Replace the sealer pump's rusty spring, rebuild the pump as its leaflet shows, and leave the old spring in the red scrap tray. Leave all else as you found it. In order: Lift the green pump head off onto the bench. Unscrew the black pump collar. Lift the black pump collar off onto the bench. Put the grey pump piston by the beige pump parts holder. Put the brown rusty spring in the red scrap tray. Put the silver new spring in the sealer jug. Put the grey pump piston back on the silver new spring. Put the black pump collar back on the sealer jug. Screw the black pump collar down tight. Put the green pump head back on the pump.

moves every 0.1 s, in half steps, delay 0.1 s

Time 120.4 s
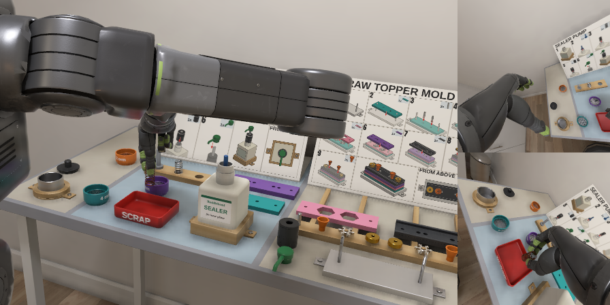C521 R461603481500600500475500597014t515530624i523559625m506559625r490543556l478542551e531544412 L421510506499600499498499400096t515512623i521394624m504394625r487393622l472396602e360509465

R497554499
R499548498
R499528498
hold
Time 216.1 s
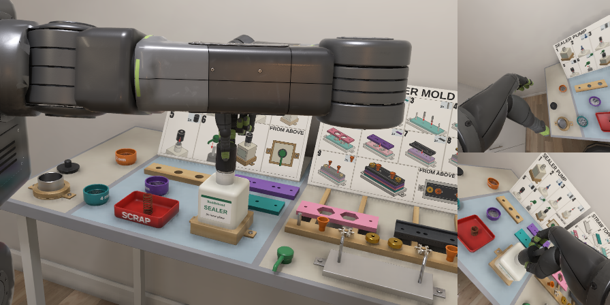C521 R503583469500600500516500599032t515523624i525570625m507571625r490543556l478541551e537525377 L421510505499600499498499400096t515512623i521394624m504394625r487393622l472396602e360509465

R496498500500556500500
R496498500500556500500
R496498500500556500500
R496498500500556500500
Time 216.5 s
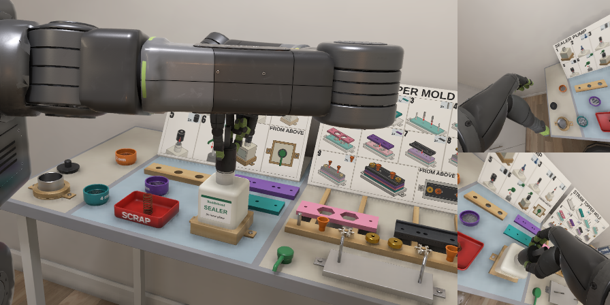C521 R503583469500600500553500585032t516523624i525570625m507571625r490543556l478541551e537528386 L421510505499600499498499400096t515512623i521394624m504394625r487393622l472396602e360509465

R496498502500556500500
R496498502498554501500e494510562
R496498500497540499500
R497498499499520498500
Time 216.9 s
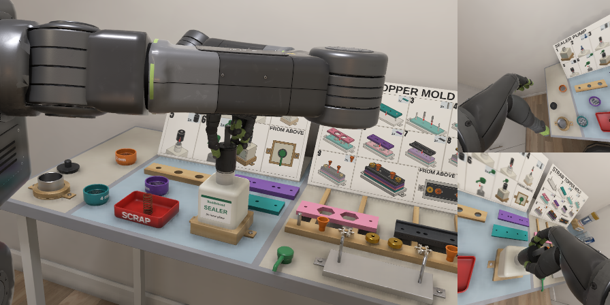C521 R503583469500600500580500560032t516523624i525570625m507571625r490543556l478541551e536531397 L421510505499600499498499400096t515512623i521394624m504394625r487393622l472396602e360509465

hold
hold
hold
hold
hold
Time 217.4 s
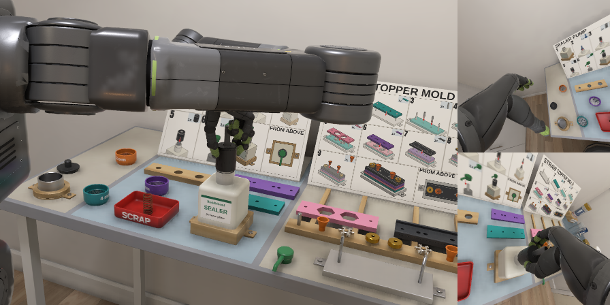C521 R503583469501600500583500556032t516523624i525570625m507571625r490543556l478541551e536531398 L421510505499600499498499400096t515512623i521394624m504394625r487393622l472396602e360509465

R496498502
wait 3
Rt502523493i498488497m499489496
Rt500506499i499497499m500497499
Rt500499500i500501500m500501500
Rt500499500i500502500m501501500
Rt501499500i500502500m500502500
Rt501498500i500502500m500502500
Rt501493500i500506500m500507500r500499502l500499501
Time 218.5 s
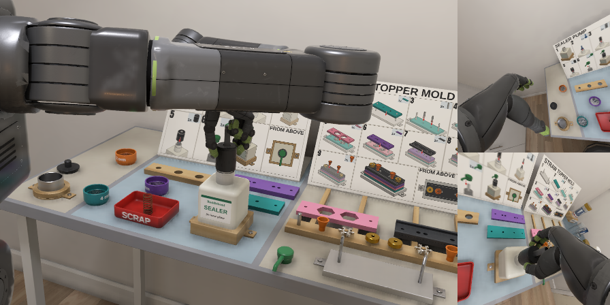C521 R503583470501600500583500556039t516520624i525573625m506574625r490543556l478541551e536531398 L421510505499600499498499400096t515512623i521394624m504394625r487393622l472396602e360509465

Rt500489500i500511500m500511500r500497503l500499504
Rt499492500i499508500m500508500r500498506l500499503
Rr500499504l501499505
hold
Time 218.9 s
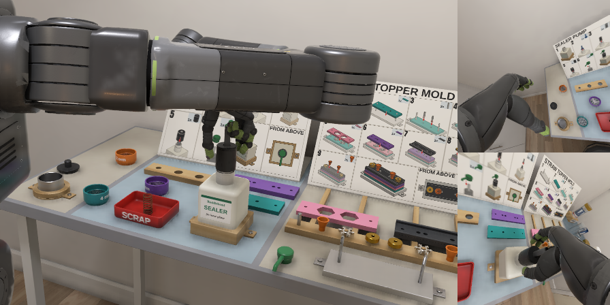C521 R503583470501600500583500556058t516510625i524583625m507583625r490540561l478540555e536531398 L421510505499600499498499400096t515512623i521394624m504394625r487393622l472396602e360509465

Rt499500500i500501500r500500502l501499504
R497498499500490500500r500500502l500500502
R497498499500456500500r500500502l500500502
R499498498500424500500r500500502
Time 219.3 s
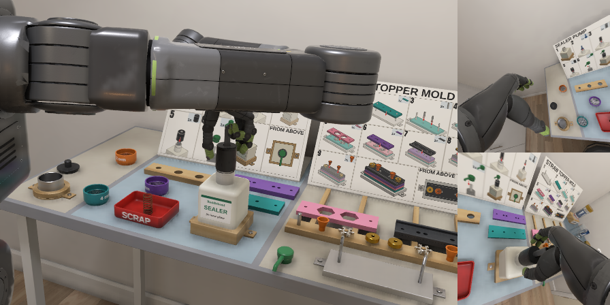C521 R502583470500600500576500565058t515510624i524583625m507583625r490540564l479539559e536530395 L421510506499600499498499400096t515512623i521394624m504394625r487393622l472396602e360509465

R500496496500406500500r500500502e505478398
R500496496500402500500
R498496496501404502500
R497496499501408502500
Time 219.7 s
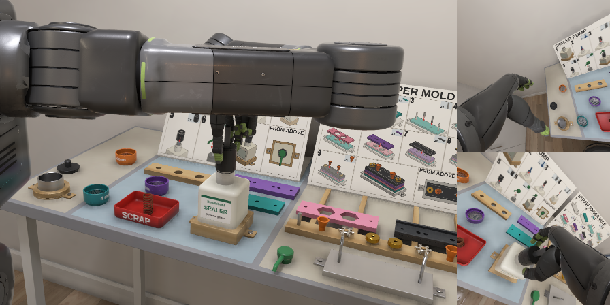C521 R502583469501600499521501598058t515510625i524583625m507583625r490540566l479539560e537526378 L421510505499600499498499400096t515512623i521394624m504394625r487393622l472396602e360509465

R498498501501414502500e497494468
R498498501501416502500
R500496500501418502500
R500496500501416502500
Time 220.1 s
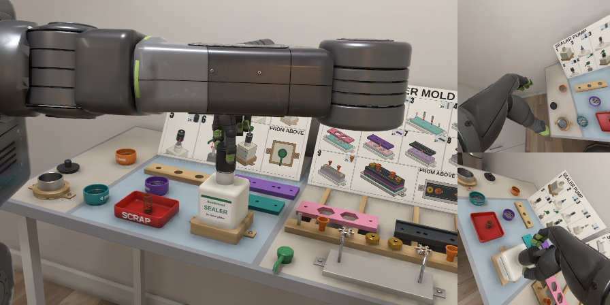C521 R502583469501600499464501593058t515510625i524583625m507583625r490540566l479539560e536525375 L421510505499600499498499400096t515512623i521394624m504394625r487393622l472396602e360509465

R498496501503414501500
R498498501503408501500
R496498500500404500500
R496498500500402500500
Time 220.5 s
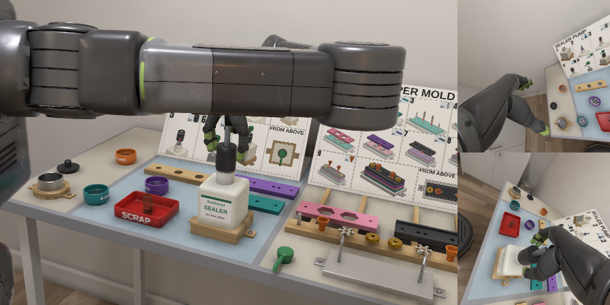C521 R502583470501600500417500555058t515510625i524583625m507583625r490540566l479539560e537528384 L421510505499600499498499400096t515512623i521394624m504394625r487393622l472396602e360510465

R496498500500402500500e496514583
R497498499500402500500
R497498499499402498500
R499498498499404498500e482512586
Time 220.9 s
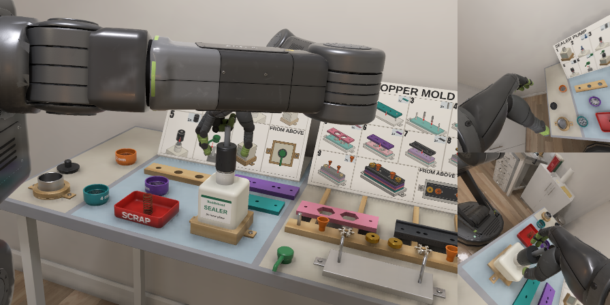C521 R502583470500600501400500491058t515510625i524583625m507583625r490540566l479539560e536531400 L421510505499600499498499400096t515512623i521394624m504394625r487393622l472396602e360509465

R499498498499404498500
R499496498499404498500
R496500497499404498500
R497498499499402498500e474502563
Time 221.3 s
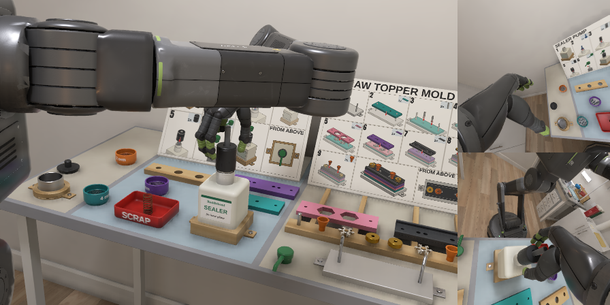C521 R502583470499600500427500432058t515510625i524583625m507583625r490540566l479539560e531533415 L421510506499600499498499400096t515512623i521394624m504394625r487393622l472396602e360509465

R499498498499420498500t500502500i500499500m500499500
R503498496501454497500t500509499i500495500m500496499r500500499l500500499
R503498496t500502500i500498500m500499500r499500500l500499500
Rm500499500l500499500
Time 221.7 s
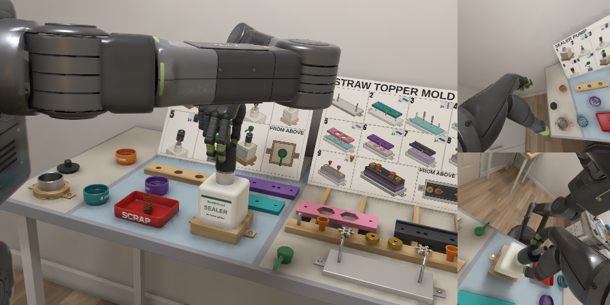C521 R503583469499600500457500410050t515515624i524580625m506581625r490540565l479539559e529533421 L421510506499600499498499400096t515512623i521394624m504394625r487393622l472396602e360509465

Rr500500501
hold
Rl500501500
Rt500502500i500498500m500498500
Rt500505500i500495500m500495500
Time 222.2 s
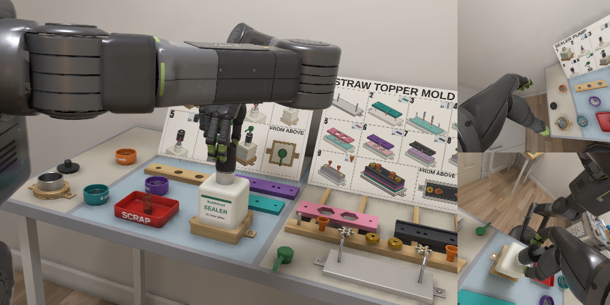C521 R503583470500600500457500410053t515513625i524581625m506581625r490540566l478539560e529533421 L421510506499600499498499400096t515512623i521394624m504394625r487393622l472396602e360509465

Ri500495500
Rt500505500i500495500m500495500
Rt500504500i500495500m500495500
Rt500504500i500496500m500495500
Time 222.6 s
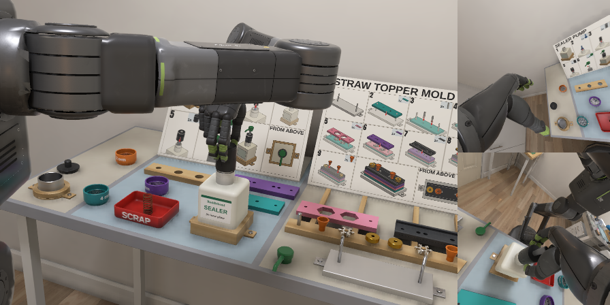C521 R503583469500600500457500410041t515518625i524575625m506575625r490540566l478539560e529533421 L421510505499600499498499400096t515512623i521394624m504394625r487393622l472396602e360509465

Rt500504500i500499500m499500500
Rt500505500i500501500m500501500
Rt500505500
Rt501511497i499493499m500493498r500500499l501500499
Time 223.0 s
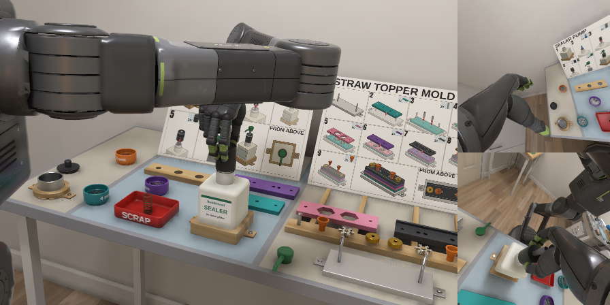C521 R503583469500600500456500410037t515522625i524574625m506575625r490540566l478539560e529533421 L421510505499600499498499400096t515512623i521394624m504394625r487393622l472396602e360509465

Rt502524493i498485497m500486496r500500497l501500497
Rt504535486i498479495m499480493
R498496496r500500497l500500497
Rt503536485i498480494m500481493r500500497
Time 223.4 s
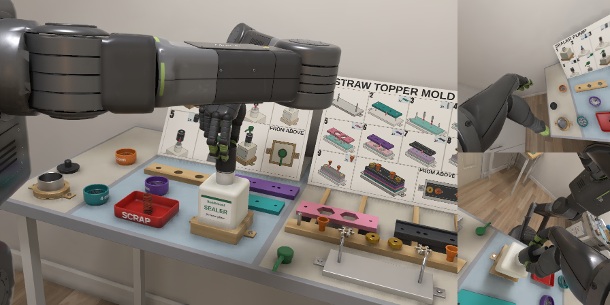C521 R503583469500600500456500410032t515524624i524572625m506572625r490540563l479539557e529533421 L421510505499600499498499400096t515512623i521394624m504394625r487393622l472396602e360509465

Rt503536486r500500497l500500498
Rr500500497l501501498
hold
Rt504536485r500501497l500501498
